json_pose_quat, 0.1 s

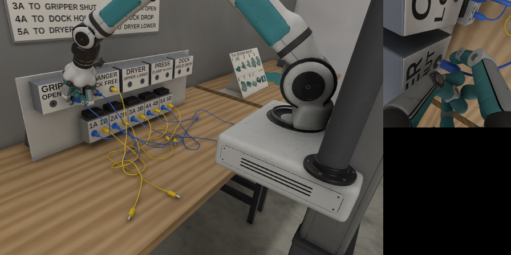R 740 198 230, 41 1 -91, -73 61 -32, 35, tips 0 29 98, 19 -7 147, 16 22 108, -12 16 147, 15 5 119. Base. Camera -81 675 593, 51 -74 -45, -80 -60 9
{"arm": {"position": [0.740, 0.198, 0.230], "rotation": [0.191, -0.434, 0.876, -0.090], "gripper": 0.035, "thumb": [0.000, 0.029, 0.098], "index": [0.019, -0.007, 0.147], "middle": [0.016, 0.022, 0.108], "ring": [-0.012, 0.016, 0.147], "little": [0.015, 0.005, 0.119]}, "base": [0.000, 0.000, 0.000]}

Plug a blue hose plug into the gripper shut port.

{"arm": {"position": [0.737, 0.198, 0.230], "rotation": [0.196, -0.435, 0.873, -0.094], "gripper": 0.034, "thumb": [0.000, 0.028, 0.100], "ring": [-0.012, 0.017, 0.147], "little": [0.016, 0.006, 0.117]}}
